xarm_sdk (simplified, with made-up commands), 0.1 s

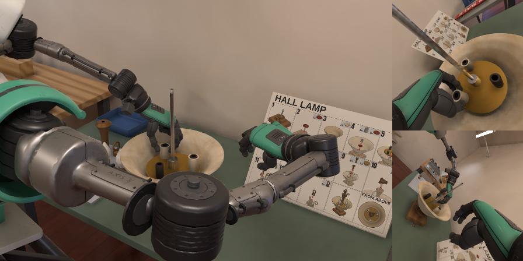R 491 -340 992, 34 47 -81, 0 87 50, 28, tips 15 25 124, 24 68 125, 6 69 125, -10 40 66, -21 39 60. L 510 -14 875, 2 1 -100, -74 67 -1, 22, tips 16 -28 124, 24 -65 125, 6 -67 125, -10 -43 56, -22 -42 51. Base. Camera -201 -813 1504, 64 61 -47, 69 -72 1
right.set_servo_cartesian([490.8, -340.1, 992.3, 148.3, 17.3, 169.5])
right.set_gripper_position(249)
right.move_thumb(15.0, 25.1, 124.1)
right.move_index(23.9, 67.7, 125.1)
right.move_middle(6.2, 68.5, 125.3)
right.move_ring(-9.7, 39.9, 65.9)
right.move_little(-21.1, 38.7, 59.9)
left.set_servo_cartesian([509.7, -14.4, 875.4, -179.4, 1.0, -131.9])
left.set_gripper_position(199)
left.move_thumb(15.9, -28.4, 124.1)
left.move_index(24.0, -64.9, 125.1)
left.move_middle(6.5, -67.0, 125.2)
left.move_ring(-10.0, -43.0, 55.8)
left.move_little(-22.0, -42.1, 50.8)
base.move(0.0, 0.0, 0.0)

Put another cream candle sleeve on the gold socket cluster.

right.set_servo_cartesian([490.5, -340.1, 992.5, 148.3, 17.3, 169.5])
right.set_gripper_position(252)
right.move_thumb(15.1, 24.9, 124.1)
right.move_index(23.9, 67.3, 125.0)
right.move_middle(6.2, 68.6, 125.3)
right.move_ring(-9.7, 39.9, 65.8)
right.move_little(-20.8, 38.6, 60.0)
left.set_servo_cartesian([509.0, -14.6, 877.0, -179.4, 1.0, -132.0])
left.set_gripper_position(189)
left.move_thumb(15.9, -27.5, 124.1)
left.move_index(23.9, -65.9, 125.1)
left.move_middle(6.5, -68.0, 125.1)
left.move_ring(-10.1, -43.2, 55.7)
left.move_little(-21.6, -42.1, 50.7)
base.move(-0.1, 0.2, 0.0)
